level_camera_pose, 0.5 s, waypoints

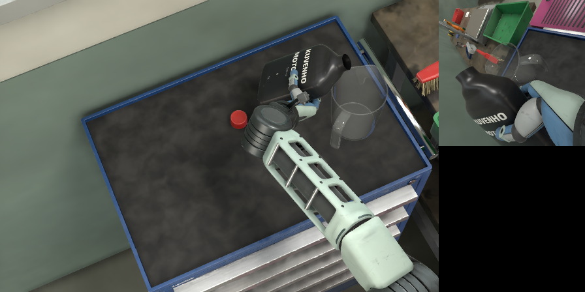R 84 1357 797, 4 16 99, 61 77 -15, 51, tips 13 9 105, 17 72 105, 3 72 105, -11 72 102, -24 71 92. Camera 1521, -6 90 43, 100 7 0
R521839449504516599561577485051t500500500i500500500m500500500r500500500l500500500

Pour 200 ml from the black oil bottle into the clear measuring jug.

R521839449504516599560578485036t504537489i500480497m501488498r501494500l500496501
